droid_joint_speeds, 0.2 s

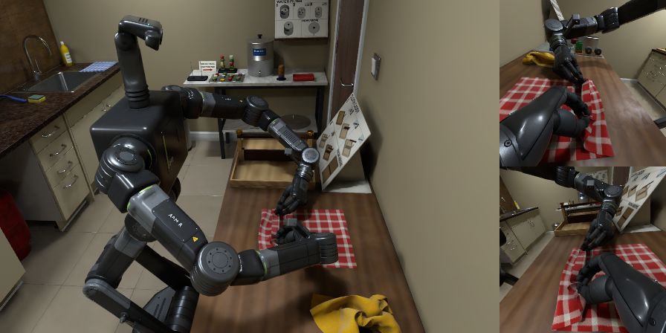R joints 59 31 -74 66 125 -80 -43, 399 -86 50, -68 19 -71, 20 98 7, 0, tips 16 44 122, 23 59 124, 6 56 124, -10 43 55, -22 42 50. L joints 71 33 -97 71 144 -65 -47, 394 68 50, -66 -25 -71, -28 96 -8, 0, tips 16 -42 123, 24 -55 125, 7 -54 124, -10 -43 56, -22 -42 50. Torso joints 332. Base. Camera 423 -876 833, -11 84 -54, 99 11 -4

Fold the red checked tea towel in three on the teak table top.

[0.01, -0.08, -0.01, -0.17, 0.01, -0.07, -0.05, 1.00, 0.000, 0.000, 0.000, 0.000, 0.000, 0.000, 0.000, 0.000, 0.000, 0.000, 0.000, 0.000, 0.000, 0.000, 0.000, -0.11, -0.06, 0.15, -0.14, -0.10, -0.11, 0.01, 1.00, 0.000, 0.000, 0.000, 0.000, 0.000, 0.000, 0.000, 0.000, 0.000, 0.000, 0.000, 0.000, 0.000, 0.000, 0.000, -0.001, 0.000, 0.000, 0.00]
